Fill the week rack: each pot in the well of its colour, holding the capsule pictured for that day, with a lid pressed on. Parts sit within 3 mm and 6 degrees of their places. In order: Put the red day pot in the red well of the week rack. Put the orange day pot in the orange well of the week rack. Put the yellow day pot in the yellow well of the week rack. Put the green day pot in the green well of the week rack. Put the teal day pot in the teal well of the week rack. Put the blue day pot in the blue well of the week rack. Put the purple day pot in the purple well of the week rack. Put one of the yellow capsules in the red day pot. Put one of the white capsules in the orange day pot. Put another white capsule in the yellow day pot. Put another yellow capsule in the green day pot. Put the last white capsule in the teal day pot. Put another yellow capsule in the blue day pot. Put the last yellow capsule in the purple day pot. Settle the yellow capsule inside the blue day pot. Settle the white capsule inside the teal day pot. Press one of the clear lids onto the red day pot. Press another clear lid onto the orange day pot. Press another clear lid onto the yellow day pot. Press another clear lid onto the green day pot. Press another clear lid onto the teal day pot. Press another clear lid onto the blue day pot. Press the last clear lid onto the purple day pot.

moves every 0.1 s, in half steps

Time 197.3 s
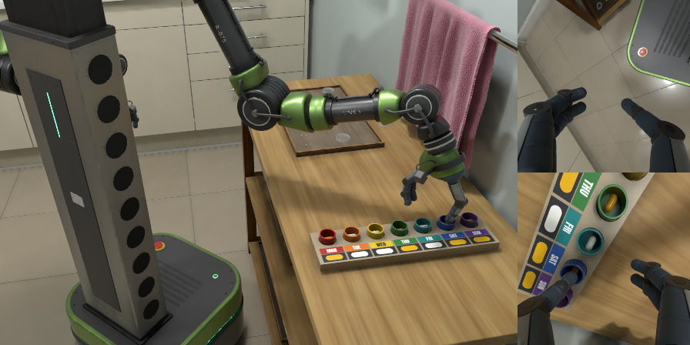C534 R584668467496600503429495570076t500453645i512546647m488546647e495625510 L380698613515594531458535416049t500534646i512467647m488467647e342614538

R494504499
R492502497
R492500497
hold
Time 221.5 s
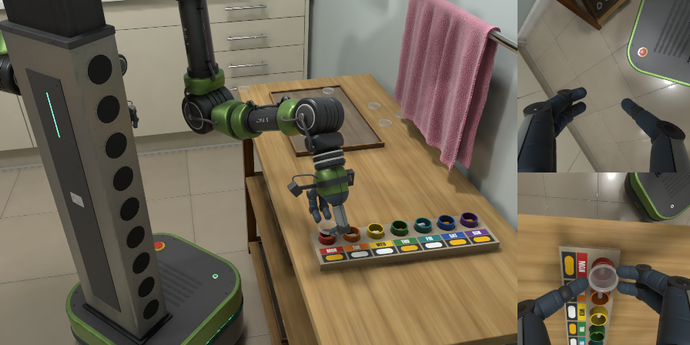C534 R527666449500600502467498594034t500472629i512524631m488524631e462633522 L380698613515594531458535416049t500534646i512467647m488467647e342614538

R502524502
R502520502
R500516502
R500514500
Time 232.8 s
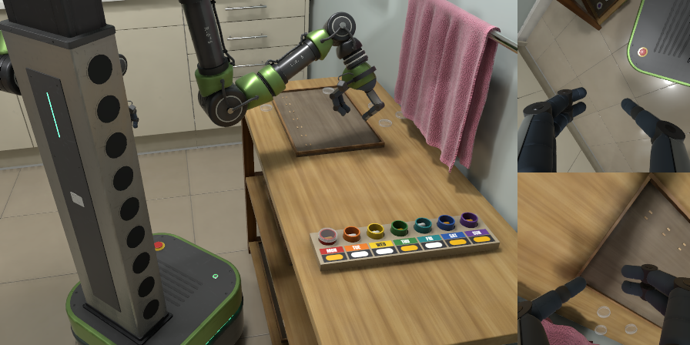C534 R557657554499600500421499561044t500469629i512530630m488530631e471633532 L380698614515594531458534416049t500534646i512467647m488467647e342614538

R560502642502490500500
R560506642502492500500
R560510640502494500500
R560516640
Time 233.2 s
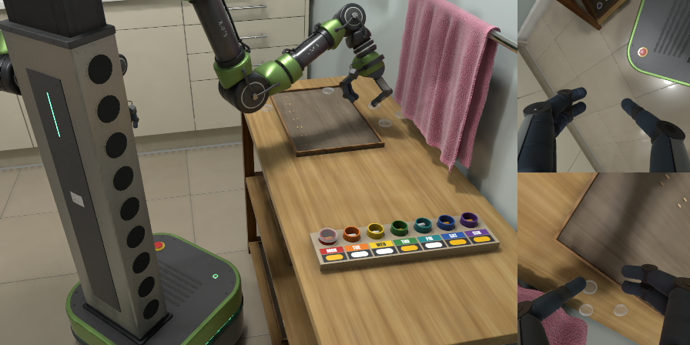C534 R565658573498600500418499558044t500469629i512530630m488530631e484629542 L380698614515594531458534416049t500534646i512467647m488467647e342614538

R559524637
R557536635
R556548629
R550556614502502498500
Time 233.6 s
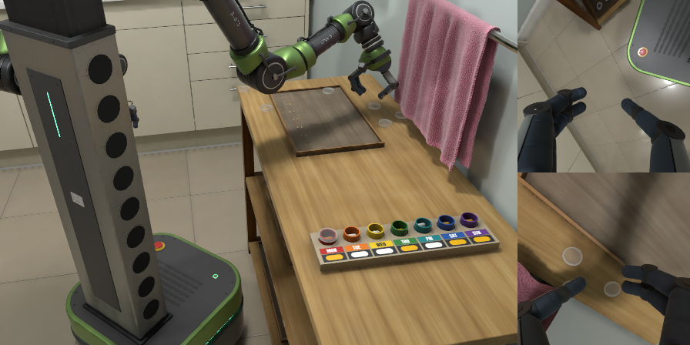C534 R575663596498600500418498557044t500469629i512530630m488530631e495621554 L380698614515594531458534416049t500534646i512467647m488467647e342614538

R541560594502504498500
R531552570
R522540550
R514524529502502500500
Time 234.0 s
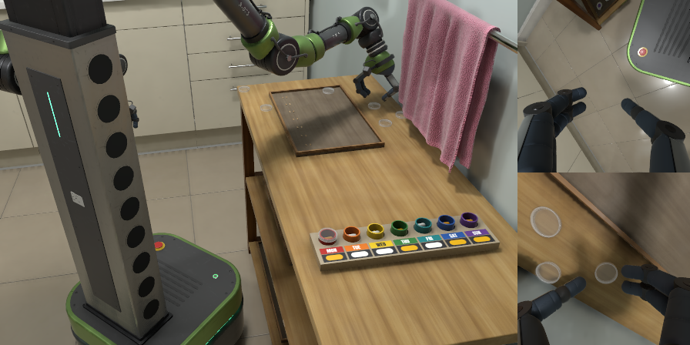C534 R581671609498600501418498558044t500469629i512530630m488530631e502614563 L380698614515594531458534416049t500534646i512467647m488467647e342614538

R506510515
hold
hold
hold
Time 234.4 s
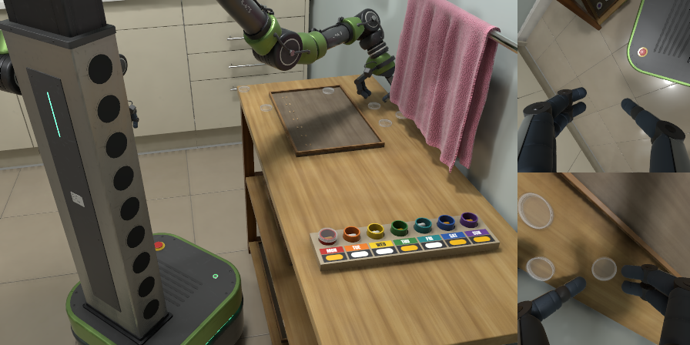C534 R582673611498600501419498558044t500469629i512530630m488530631e504612565 L380698614515594531458534416049t500534646i512467647m488467647e341614538

hold
hold
hold
R498498498
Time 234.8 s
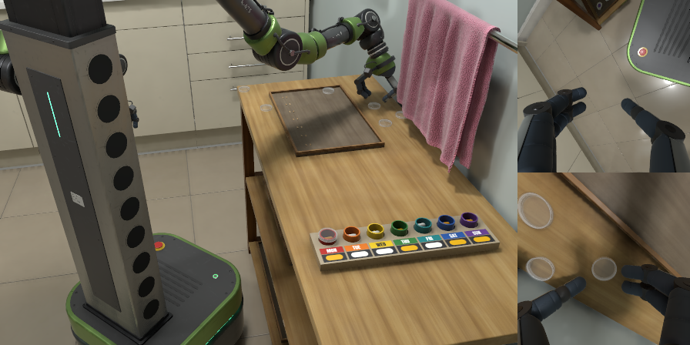C534 R582673611498600501419498558044t500469629i512530630m488530631e504612565 L380698614515594531458534416049t500534646i512467647m488467647e342614538

hold
hold
hold
hold
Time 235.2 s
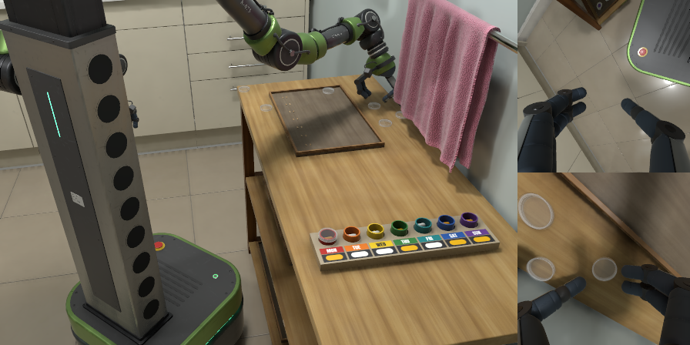C534 R582673611498600501419498558044t500469629i512530630m488530631e504612565 L380698614515594531458534416049t500534646i512467647m488467647e342614538

hold
hold
hold
hold
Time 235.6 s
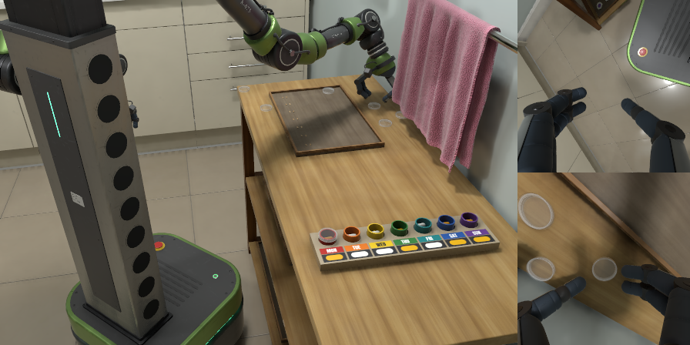C534 R582673611498600501419498558044t500469629i512530630m488530631e504612565 L380698614515594531458534416049t500534646i512467647m488467647e342614538

hold
hold
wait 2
R496510497
R496524497
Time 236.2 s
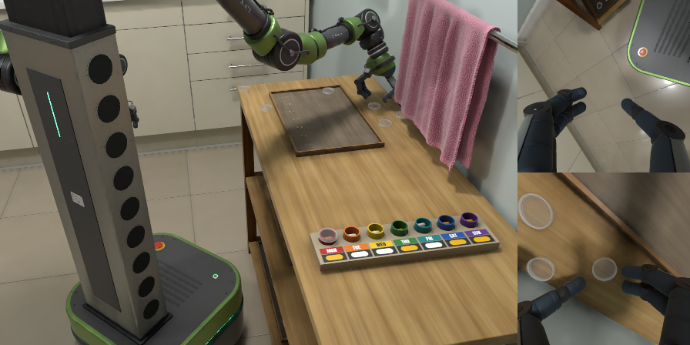C534 R582673611498600501419498558044t500469629i512530630m488530631e504612565 L380698614515594531458534416049t500534646i512467647m488467647e342614538

R496534497
R498536500
R498528500500500498500
R498520500
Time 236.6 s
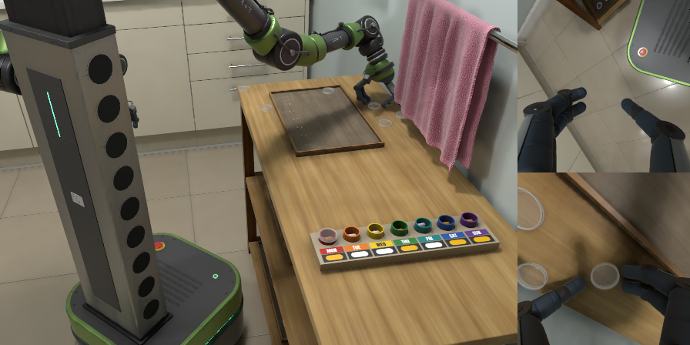C534 R582678611498600501419498558044t500469629i512530630m488530631e504612565 L380698614515594531458534416049t500534646i512467647m488467647e342614538

hold
hold
hold
hold
Rt500503501i500496500m500496500
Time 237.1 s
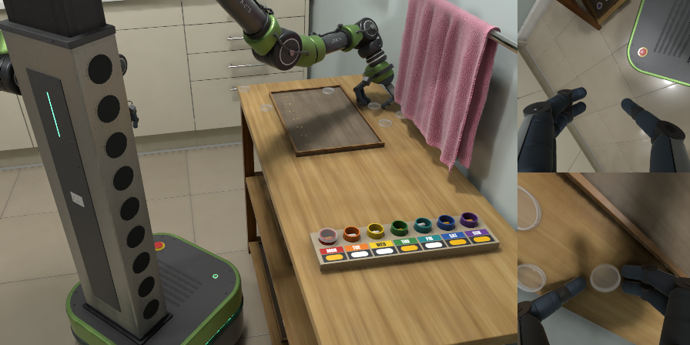C534 R582679611499600501419499558043t500469629i512530630m488530631e504612565 L380698614515594531458534416049t500534646i512467647m488467647e342614538

Rt500504501i500495500m500495500
R496504499t500504501i500495500m500495500
Rt500505500i500495500m500495500
Rt500505500i500495500m500495500
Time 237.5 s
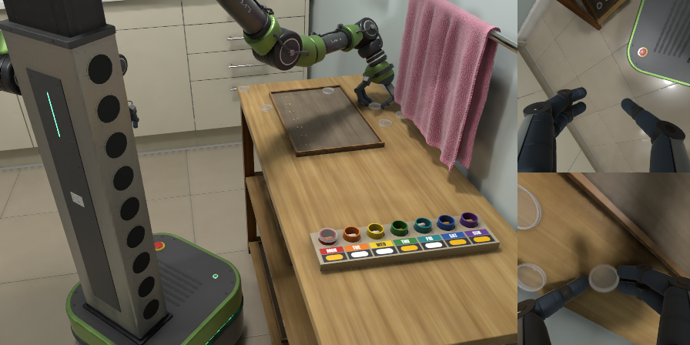C534 R582679611499600501419499558033t500474629i512524631m488524631e504612565 L380698614515594531458534416049t500534646i512467647m488467647e342614538

Rt500499500i500500501m500498500
Rt500499500i500501500m500500499
Ri500500499
R496500497m500501500
hold
R498498498
R498492498t500501501
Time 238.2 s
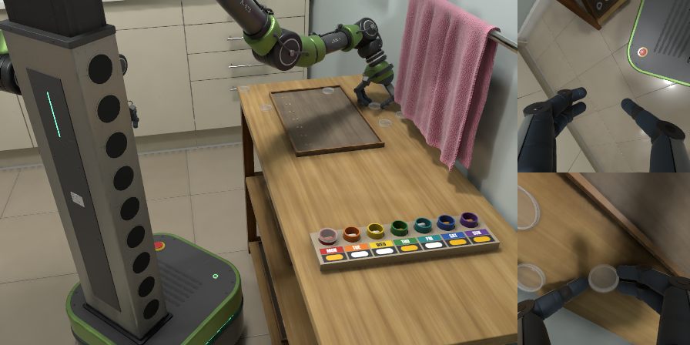C534 R582679611499600501419498558035t500473629i512524630m488524631e503612565 L380698614515594531458534416049t500534646i512467647m488467647e342614538

R496486497
R496476497
R492466497500498500500
R481458493500494500500
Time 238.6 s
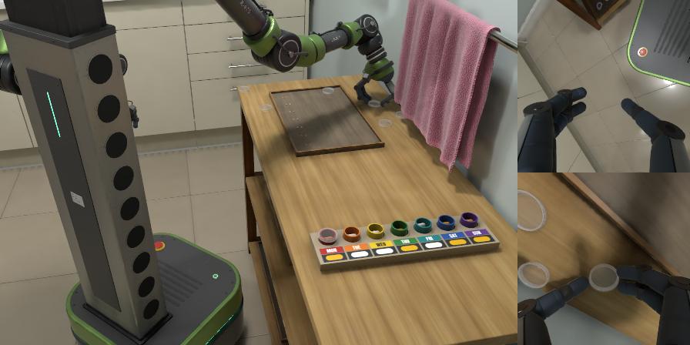C534 R582676611499600501419498558034t500473630i512524630m488524631e503613564 L380698614515594531458534416049t500534646i512467647m488467647e342614538

R462454484500492500500
R437454474500486500500t500501499
R413458461500482500500
R391462450500478500500
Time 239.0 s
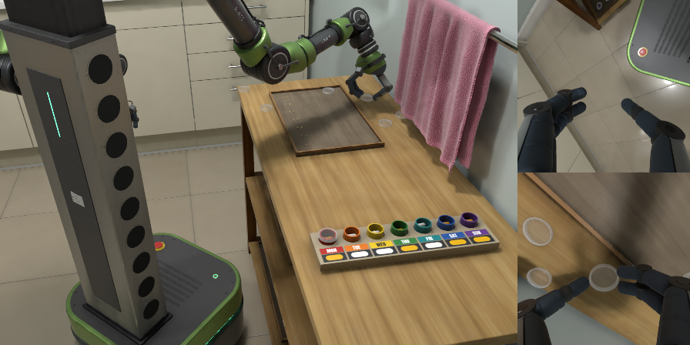C534 R573669607499600501415498552034t500473629i512524630m488524631e496619559 L380698614515594531458534416049t500534646i512467647m488467647e341614538

R376466439500476500500m500499500
R375472423500476500500
R382478404500480500500
R399482384
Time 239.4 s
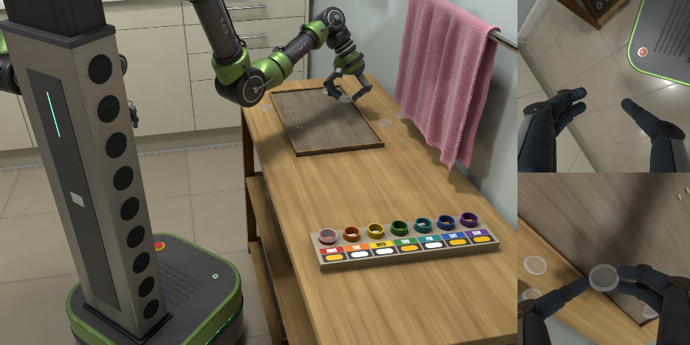C534 R557666597499600502410499543034t500473629i512524630m488524631e480629546 L380698614515594531458534416049t500534646i512467647m488467647e342614538

R418486367
R436488356500500502500
R450490350500506502500
R460490348500510502500
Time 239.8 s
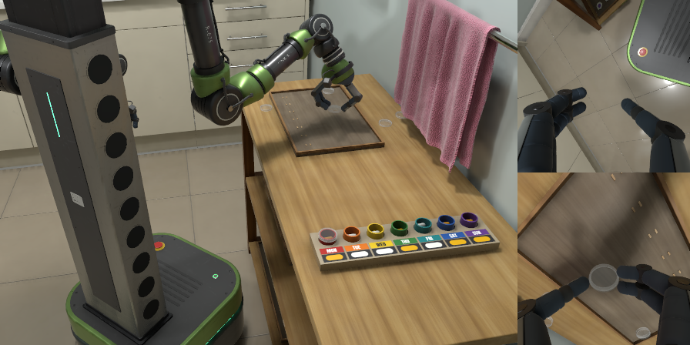C534 R545664574499600502409498542034t500473629i512524630m488524631e466633532 L380698614515594531458534416049t500534646i512467647m488467647e342614538

R468492347500514502500
R477494344498518500500
R481496343498522500500
R487496344498526500500
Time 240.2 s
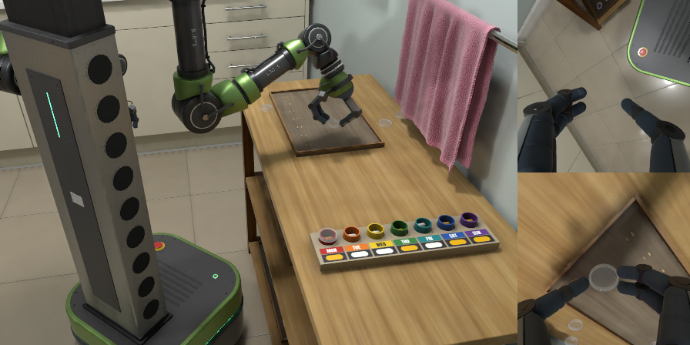C534 R542663553499600502413498548034t500473629i512524630m488524631e454634524 L380698614515594531458534416049t500534646i512467647m488467647e342614538

R491496345498528500500
R495498343498530500500
R497502343498532502500
R497502343498532500500
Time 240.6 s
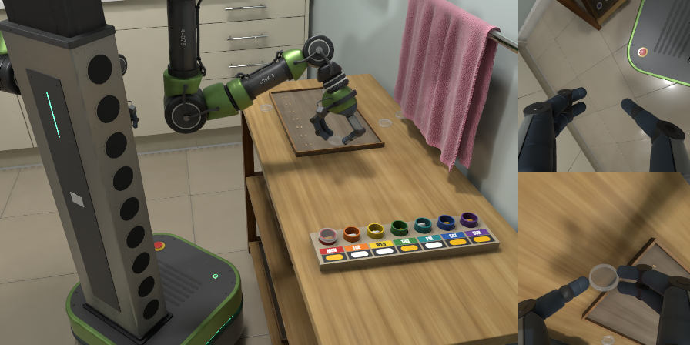C534 R541662530499600503421497561034t500473629i512524630m488524631e447633524 L379698614515594531458535416049t500534646i512467647m488467647e342614538

R495502343498532502500
R496500341498532500500
R498502342498530500500
R500502342496530499500
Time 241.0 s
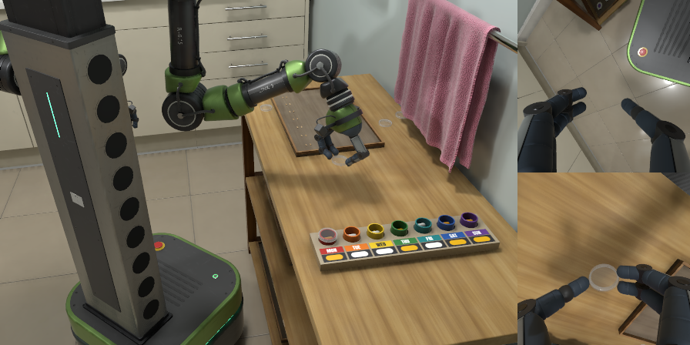C534 R540663503499600503433497574034t500473629i512524630m488524631e448633527 L379698614515594531458535416049t500534646i512467647m488467647e342614538

R500504342496528501500
R502504342496526501500
R500506342498522502500
R500508342498520500500
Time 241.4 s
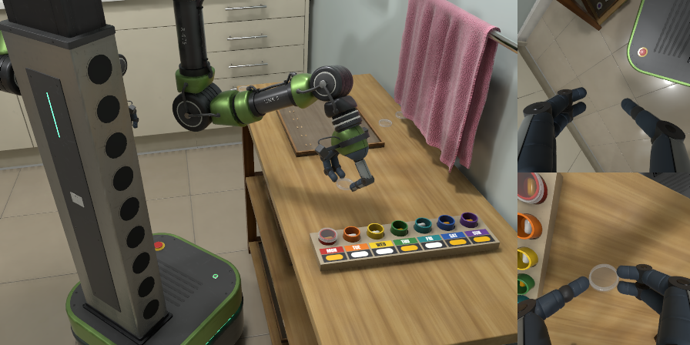C534 R540663482499600503443497582034t500473629i512524630m488524631e455634527 L380698614515594531458535416049t500534646i512467647m488467647e342614538

R497510343498518500500
R497512356498514500500
R499512372498512500500
R500512401
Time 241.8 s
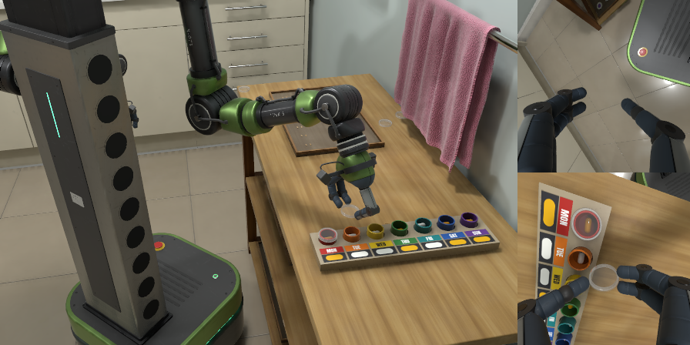C534 R540666458499600503450497587034t500473629i512524630m488524631e464633521 L380698613515594531458535416049t500534646i512467647m488467647e342614538

R500508427
R499506455498502500500
hold
hold
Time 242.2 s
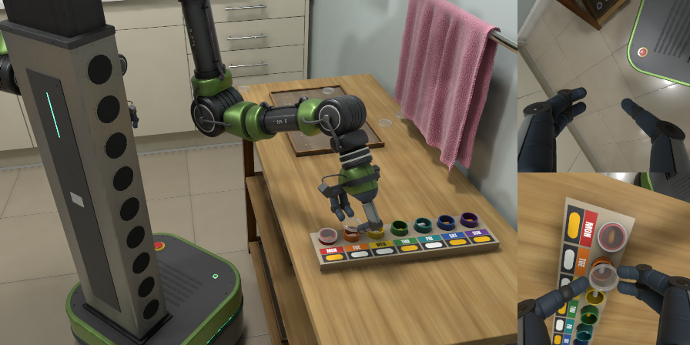C534 R540667450499600503451497587034t500473629i512524630m488524631e468633518 L380698613515594531458535416049t500534646i512467647m488467647e342614538

hold
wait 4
R499498504
hold
hold
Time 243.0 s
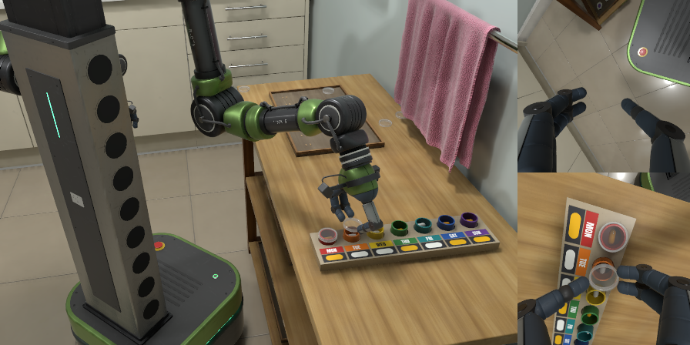C534 R540667450499600502451498587034t500473629i512524630m488524631e468633518 L380698613515594531458535416049t500534646i512467647m488467647e342614538

hold
hold
R498508500499500492500
R498518498500500486500
R496520499
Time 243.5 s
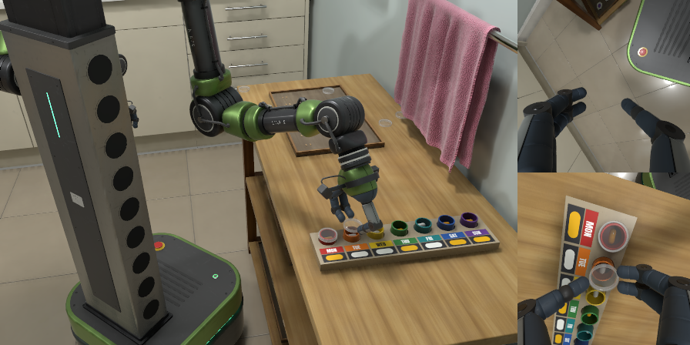C534 R540668450502600502451499587034t500473629i512524630m488524631e467633518 L380698613515594531458535416049t500534646i512467647m488467647e342614538

R498518500500500490500
R498512500
R498512502
R500510502
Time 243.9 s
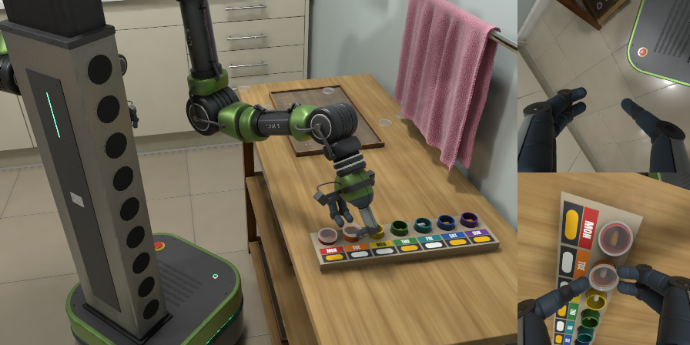C534 R540670450506600502451501587034t500473629i512524630m488524631e465633520 L380698613515594531458535416049t500534646i512467647m488467647e342614538

R500510502
hold
R498500500t500499500i500501500m500501500
R498496500t500497500i500503500m500503500
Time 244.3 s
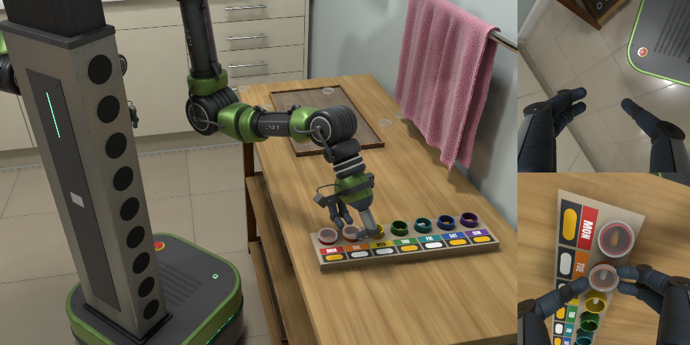C534 R540671450506600502451501587034t500473629i512524630m488524631e464633520 L380698613515594531458535416049t500534646i512467647m488467647e342614538

R498492500t500496500i500504500m500504500
R500486500i500504500m500505500
R500478500i500503500
R500480502
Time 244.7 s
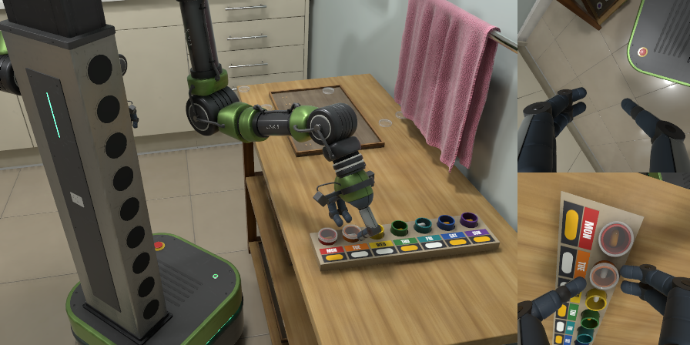C534 R540670450506600502451501587042t500469629i512529630m488529631e465633520 L380698613515594531458535416049t500534646i512467647m488467647e342614538

hold
Ri500501500
hold
hold
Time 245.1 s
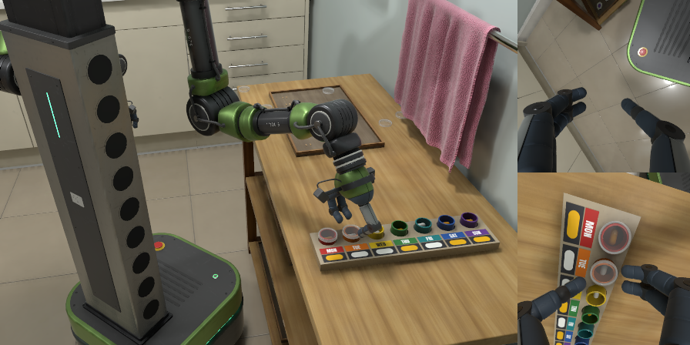C534 R540668450506600502451501587044t500469629i512530630m488530631e465633520 L380698613515594531458535416049t500534646i512467647m488467647e342614538

R500500498504500511500t500504500i500496500m500495499
R501500496507500517500t500505500i500495500
R503502496507500517500m500495500
Rt500505500i500495500m500495500
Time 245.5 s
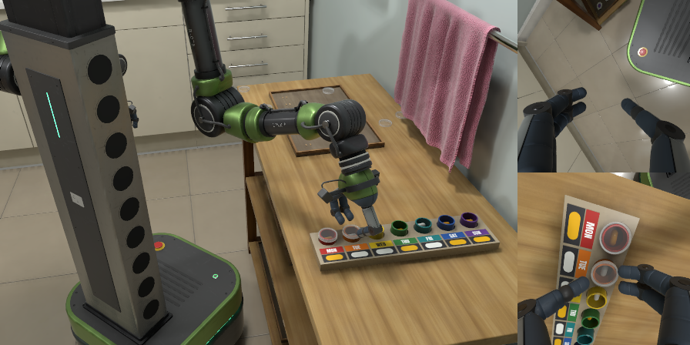C534 R540669450500600505451496587035t500473629i512526630m488526630e468633517 L380698613515594531458535416049t500534646i512467647m488467647e342614538

R500504500t500504500i500495500m500495500
R500504500500500502500t500504500i500495500m500495500
R498506502t500504500i500495500m500495500
R498508500t500504500i500495500m500495500
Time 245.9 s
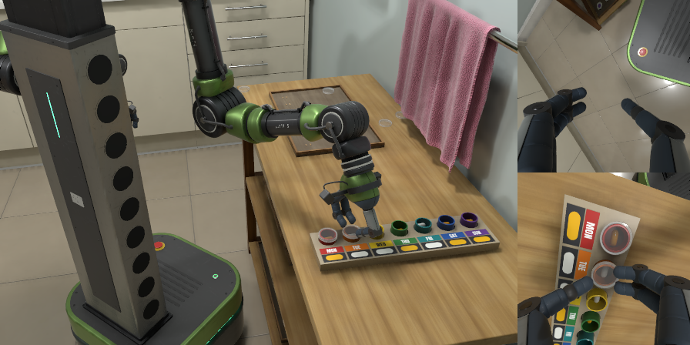C534 R540670450497600505452494587023t500479629i512519630m488519630e469632516 L380698613515594531458535416049t500534646i512467647m488467647e342614538

R498508502t500504500i500495500m500495500
Rt500504500i500495500m500495500
Rt500499500i500496500m500495500
Ri500496500m500496500
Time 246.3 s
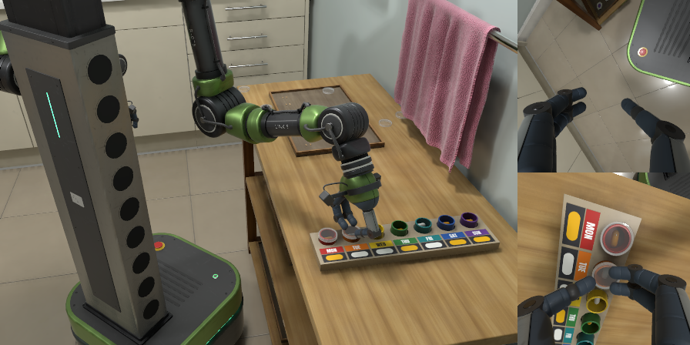C534 R540670450498600505452494587016t500481629i512515630m488514630e469633516 L380698613515594531458535416049t500534646i512467647m488467647e342614538

R500498502t500498500i500496500m500496500
R500492502i500507501m500508501
R500488500t500499501i500509501m500510501
R500484500
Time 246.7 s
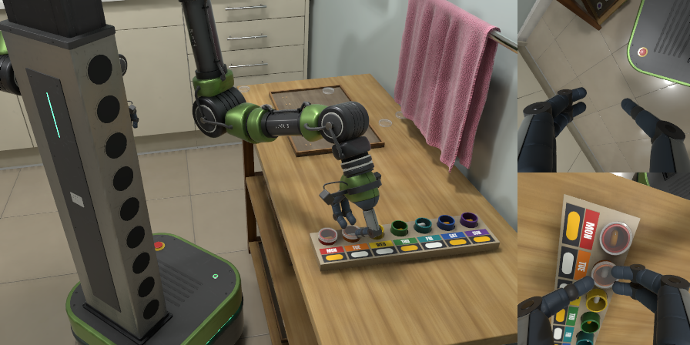C534 R540669450497600505452494587023t500479630i512519631m488519631e469633516 L380698613515594531458535416049t500534646i512467647m488467647e342614538

R500486500t500491500i500512500m500512500
R498488502t500490500i500510500
hold
hold
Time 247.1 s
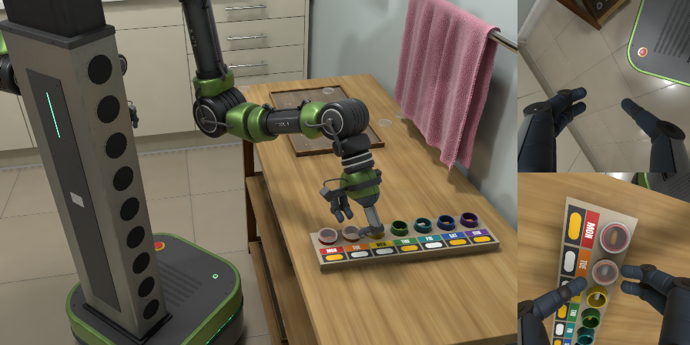C534 R540668450498600505452494587042t500470630i512529631m488529631e469632516 L380698613515594531458535416049t500534646i512467647m488467647e342614538

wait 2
R500490502
R501484504
R505476519
R510474538500498500500
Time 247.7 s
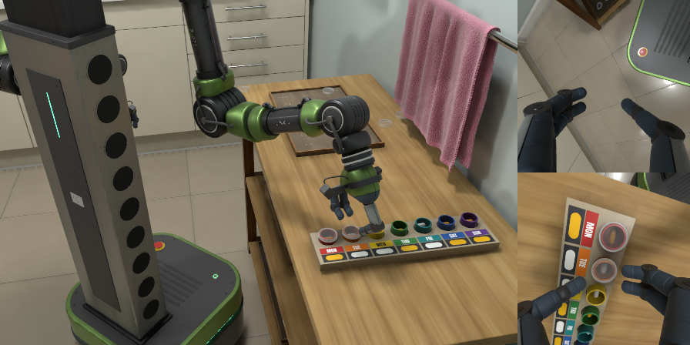C534 R540667450497600505452494587044t500469630i512530631m488530631e469632516 L380698613515594531458535416049t500534646i512467647m488467647e342614538

R516480565
R522488591500496500500
R528496614498496500500
R531500631500494500500
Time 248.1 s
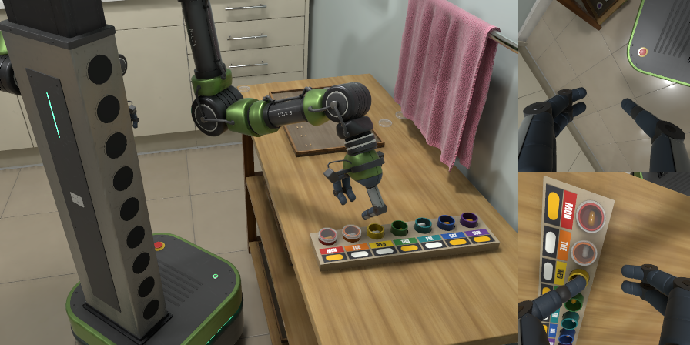C534 R543664462497600505450495587044t500469630i512530631m488530631e467633519 L380698613515594531458535416049t500534646i512467647m488467647e341614538

R533502643500494498500
R535502648500492498500
R534504650500490498500
R535502648500490498500
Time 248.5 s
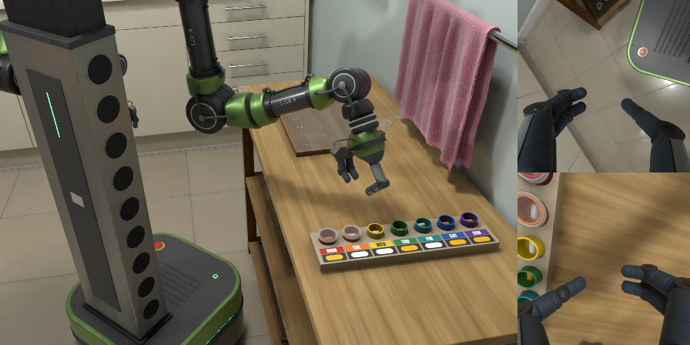C534 R549664484498600504447496585044t500469630i512530631m488530631e463633524 L380698614515594531458535416049t500534646i512467647m488467647e341614538

R535504648500490500500
R537502648500490500500
R536504650500488500500
R536504650500488498500
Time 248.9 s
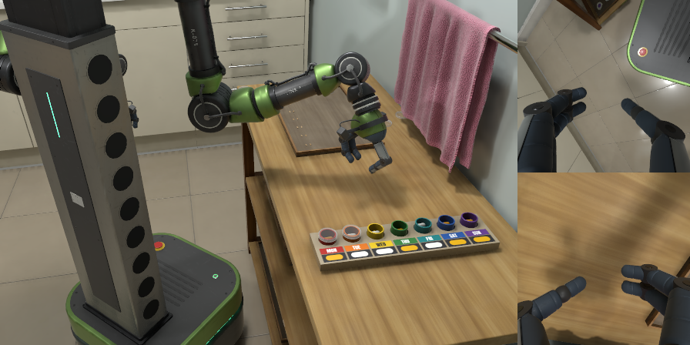C534 R554665506498600503442496582044t500469630i512530631m488530631e463633525 L380698614515594531458535416049t500534646i512467647m488467647e341614538

R537504648502490498500
R539504648502492498500
R539504648502492498500
R541504648
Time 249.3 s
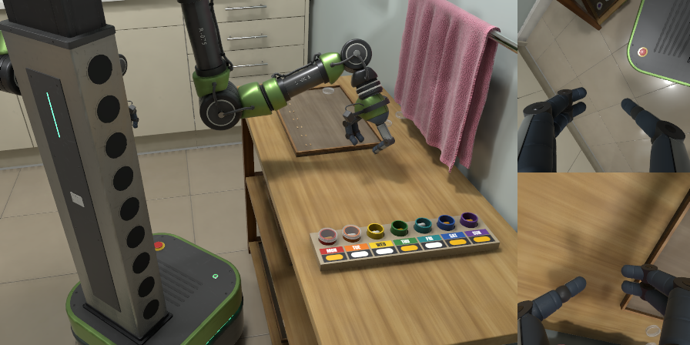C534 R560666528498600503438497579044t500469630i512530631m488530631e469633527 L380698614515594531458535416049t500534646i512467647m488467647e341614538

R543506647500496500500
R545508645500498500500
R549508644500500500500
R554510643500502500500
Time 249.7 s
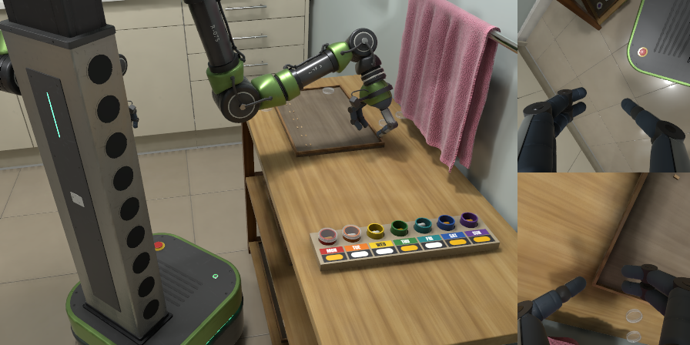C534 R566667548498600502437497578044t500469630i512530631m488530631e479631534 L380698614515594531458534416049t500534646i512467647m488467647e342614538

R561512638500506500500
R568516631500508498500
R568518617500510498500
R565520600500510498500
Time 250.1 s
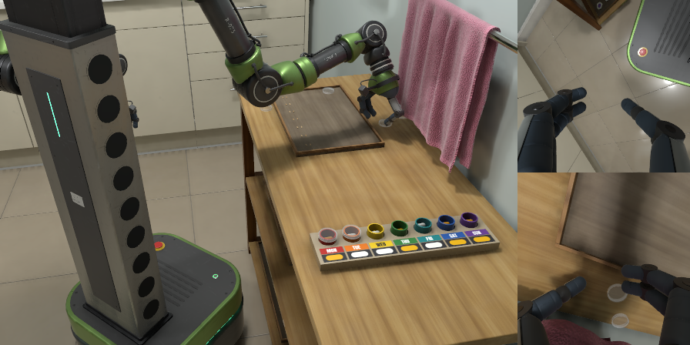C534 R577670571498600501440498580044t500469630i512530631m488530631e492625544 L380698614515594531458534416049t500534646i512467647m488467647e342614538

R552516577500510498500
R540512555
R523506534
hold
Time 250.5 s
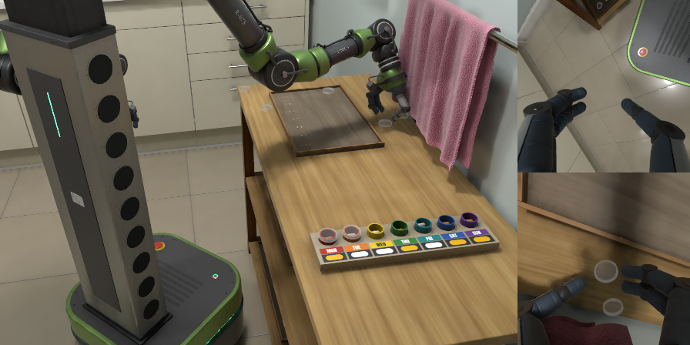C534 R585672581499600501443498582044t500469630i512530631m488530631e501619551 L380698614515594531458534416049t500534646i512467647m488467647e342614538

hold
hold
R498498500
hold
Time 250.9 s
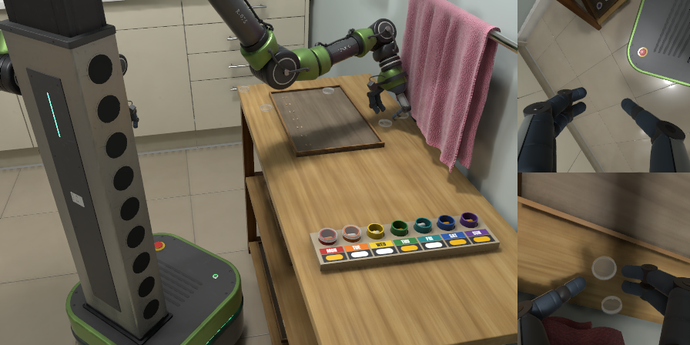C534 R585672582499600502443498582044t500469630i512530631m488530631e502619552 L380698614515594531458534416049t500534646i512467647m488467647e342614538

hold
hold
R496498497
hold
